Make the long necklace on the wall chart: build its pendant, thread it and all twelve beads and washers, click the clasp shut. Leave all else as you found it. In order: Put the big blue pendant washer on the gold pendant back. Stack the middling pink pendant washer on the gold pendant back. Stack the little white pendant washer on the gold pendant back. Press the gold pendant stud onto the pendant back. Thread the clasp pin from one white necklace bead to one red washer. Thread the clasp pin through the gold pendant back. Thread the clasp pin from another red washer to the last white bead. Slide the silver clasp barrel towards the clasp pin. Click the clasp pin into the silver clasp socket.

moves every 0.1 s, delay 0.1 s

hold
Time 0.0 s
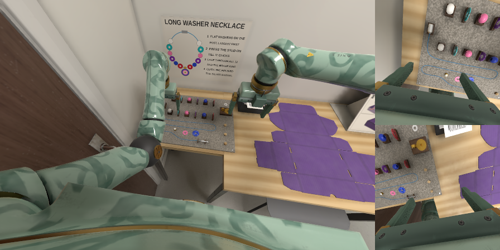C555 R558603338500600499599500485110e610536291 L477620364500600500599500484110e471591296 E509555

L500499500e495502501
Le488504503
hold
R499499499
hold
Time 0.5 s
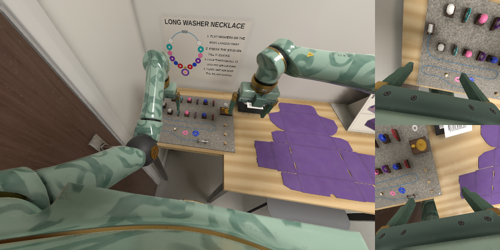C555 R558603338500600499599500485110e610536291 L477619364500600500599500484110e468592297 E509555

hold
hold
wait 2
B500499499
L500500499 B500497497
B501496496
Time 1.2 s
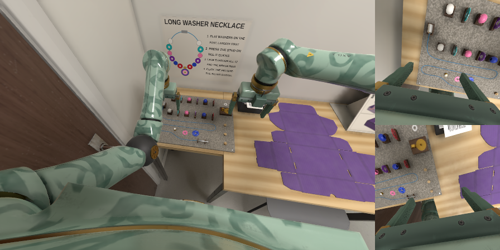C555 R558603338500600499599500485110e610536291 L477619364500600500599500484110e468592297 E509555

B501496496
B501495495
B501494494
B501493493
B501492492
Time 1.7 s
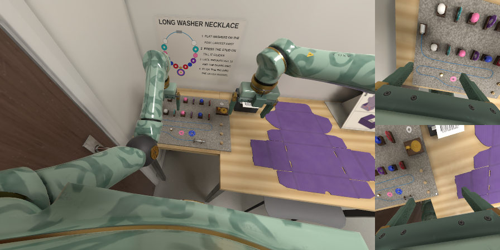C555 R558603338500600499599500485110e610536291 L477619363500600500599500484110e468592297 E509555

B501491491
B502491490
B502491490
B501490490
B501489490
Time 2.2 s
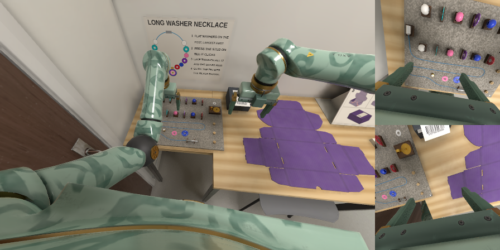C555 R558603338500600499599500485110e610536290 L477620363500600500599500484110e468592297 E509555

B502489489
B502490489
B502490489
B502489489
B501489489
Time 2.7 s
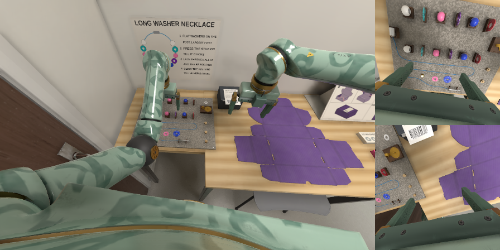C555 R558603338500600499599500485110e610536291 L477619363500600500599500484110e467592297 E509555

B501490490
B502490490
B502490490
B501491491
B501492492
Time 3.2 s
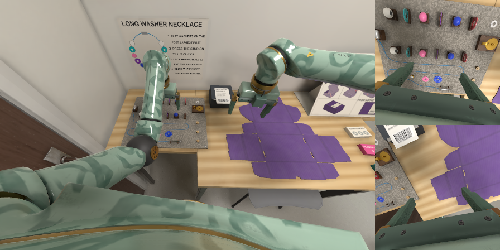C555 R557603338500600499599500485110e610536290 L477619363500600500599500484110e468592297 E509555

B501493492
B501493493
B501494494
B501495495
B501496496
